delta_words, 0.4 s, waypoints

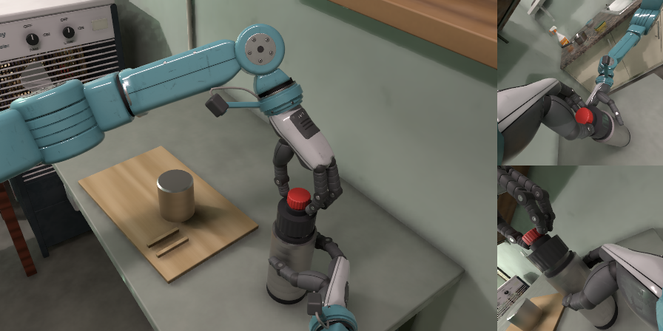R 95 568 508, -64 17 75, 76 -1 65, 64, tips 15 9 124, 21 88 126, 4 88 125. L 93 452 510, -1 100 -1, -78 0 63, 35, tips 14 -20 124, 21 -71 125, 4 -71 125. Camera 673, 2 61 79, 100 -4 0

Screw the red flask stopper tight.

R right 0 close 15t503538492i499476497m500486498 L right 0 ccw 1 open 10t501503500i500494500m500495500
